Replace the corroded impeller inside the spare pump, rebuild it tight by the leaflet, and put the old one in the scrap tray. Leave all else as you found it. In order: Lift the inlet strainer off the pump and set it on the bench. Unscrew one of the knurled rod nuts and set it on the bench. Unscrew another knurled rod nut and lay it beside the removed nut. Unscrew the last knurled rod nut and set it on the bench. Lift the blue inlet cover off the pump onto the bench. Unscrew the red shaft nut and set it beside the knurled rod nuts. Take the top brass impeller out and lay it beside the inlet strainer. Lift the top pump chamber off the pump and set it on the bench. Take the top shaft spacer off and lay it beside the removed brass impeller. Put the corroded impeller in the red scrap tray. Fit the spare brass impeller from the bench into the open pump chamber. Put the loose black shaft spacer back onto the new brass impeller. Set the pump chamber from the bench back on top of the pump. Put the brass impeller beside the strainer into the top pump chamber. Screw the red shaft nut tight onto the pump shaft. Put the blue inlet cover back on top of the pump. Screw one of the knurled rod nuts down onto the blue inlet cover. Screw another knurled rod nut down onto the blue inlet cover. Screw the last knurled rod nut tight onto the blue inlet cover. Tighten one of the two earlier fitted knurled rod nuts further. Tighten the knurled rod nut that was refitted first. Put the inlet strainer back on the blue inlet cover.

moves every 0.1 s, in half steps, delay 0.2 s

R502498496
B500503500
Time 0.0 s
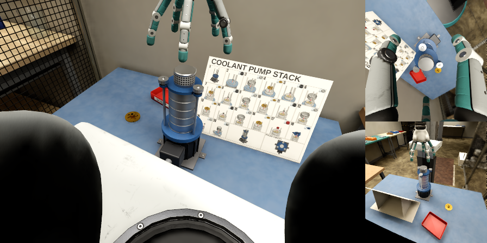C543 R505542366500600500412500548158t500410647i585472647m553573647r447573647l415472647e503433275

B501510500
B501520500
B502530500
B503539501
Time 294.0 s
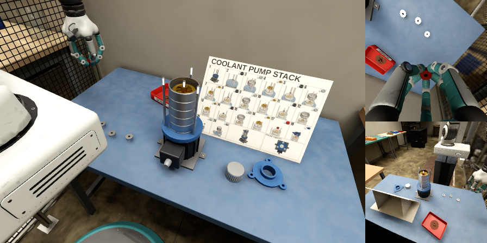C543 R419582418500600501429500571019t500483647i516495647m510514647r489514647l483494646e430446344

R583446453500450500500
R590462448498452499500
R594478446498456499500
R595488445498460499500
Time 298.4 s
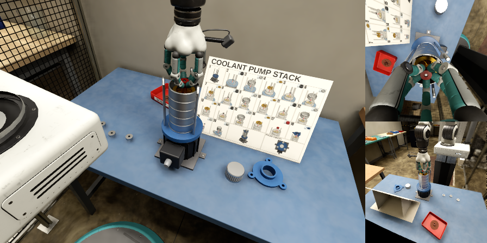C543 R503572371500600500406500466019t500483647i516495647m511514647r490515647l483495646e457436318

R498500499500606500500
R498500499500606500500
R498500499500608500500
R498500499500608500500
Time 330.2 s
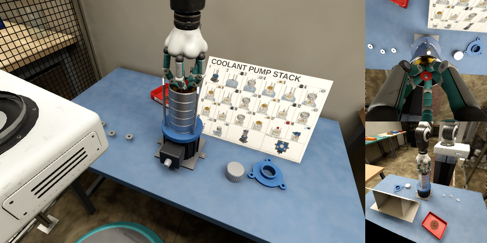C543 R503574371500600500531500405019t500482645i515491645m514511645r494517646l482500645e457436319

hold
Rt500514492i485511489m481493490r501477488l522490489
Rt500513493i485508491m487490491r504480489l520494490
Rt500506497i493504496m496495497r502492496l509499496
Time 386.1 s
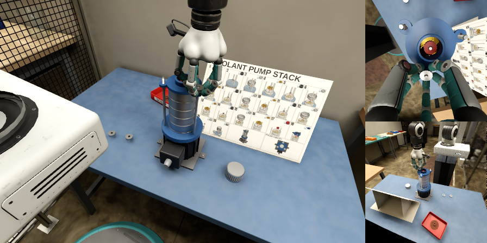C543 R512570360500600500599500484025t500480647i520494646m512517647r488517647l481494647e458435313

R500500497500578500500t500503499i497501499m497496498r502496498l505501498
R500500497500594500500t500508496i491504494m493490494r506491494l512504494
R500500497500602500500t500513493i486506490m489485490r510485490l518506490
R500498497500604500500t500514492i483507489m488484489r511483489l520506489
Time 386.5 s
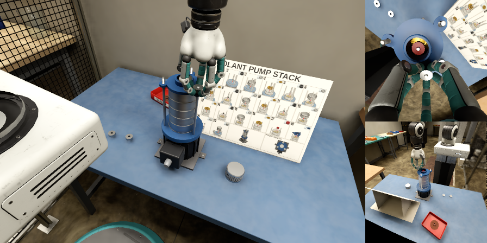C543 R512570360500600500580500440024t500480647i518493647m512516647r489517647l481494647e458435312

R500498497500604500500
R500498497500604500500t500513493r509484490l519503489
R500498497500604500500i484508490l519501490
R500498497500596500500
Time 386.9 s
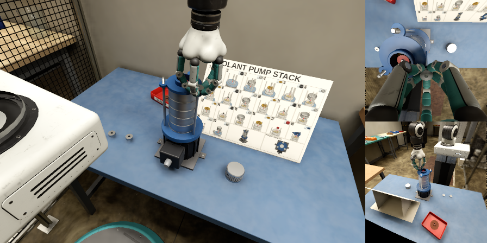C543 R512570360500600500515500401021t500481646i518493646m512515646r490516646l482497647e458435313

R500498497500584500500t500510495i488506493m491489493r507488493l515501493
R500498497500562500500t500503499i496502498m497496498r503496498l505501498
R500498497500540500500t500499500i500499500m501500500r500501500l500501500
R500498497498520499500l499500500
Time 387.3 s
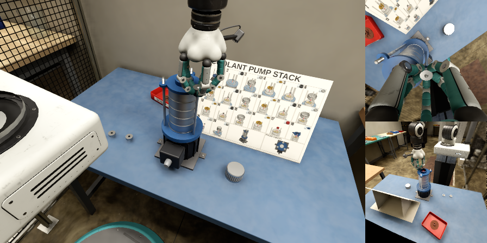C543 R512570360500600500450500414021t500481647i518493646m512515646r490515647l482496647e458435313

R500500497498508499500t500500499i501501499m500501499r499500499
Rt500500499i501501499r499500499l499498499
Rt500498500i503500500m501503500r498502500l497497500
Rt500497499i504499500m502504500r497503500l495496500
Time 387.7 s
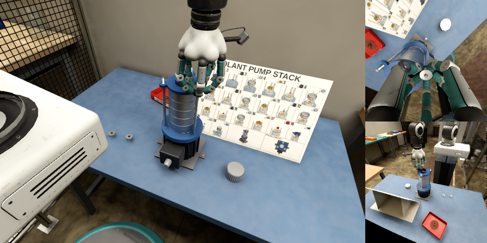C543 R512570359500600500439500421025t500479647i519492646m513516647r490517647l481498647e458435312

R500498500t500497499i503499500m502503500r498502500l495495500
R500486500t500499500i501500500m501501500l495495501
R500474500500498500500t500499500m501501500r499502500l493494501
R497462500500492500500t500498500i502500500m501502500r498502500
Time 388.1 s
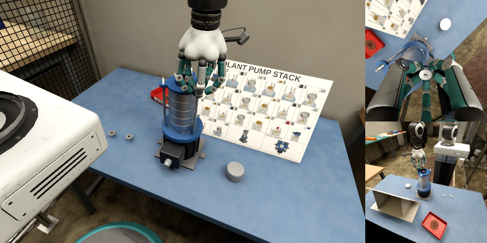C543 R512569359500600500439500421032t500476646i523491646m515519646r487519646l479496645e458435312

R487458502500482500500t500498500l498499500
R461466511500462500500
R432482521500442500500l501500500
R413494528500430500500r499500500
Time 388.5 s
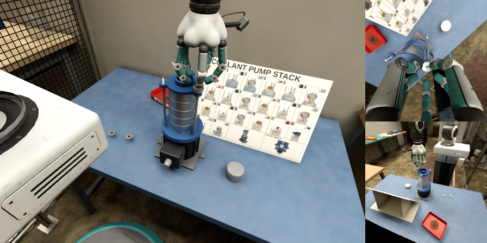C543 R510562360500600500447500415036t500474646i524491646m516520646r485521646l474492646e453433309

R404500531500426500500
R402502531502426501500
R400502533502424501500
R399502532502424501500
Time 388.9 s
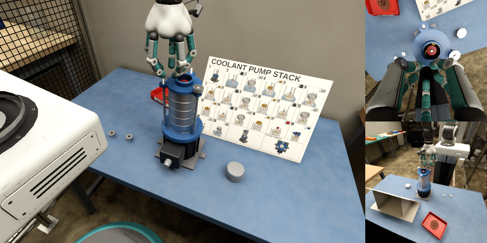C543 R491561367501600500497500400036t500474646i525491646m516521646r485521646l475492646e445431306

R399502532500424503500
R402504531500424503500
R403508533500422503500
R403518533502418501500
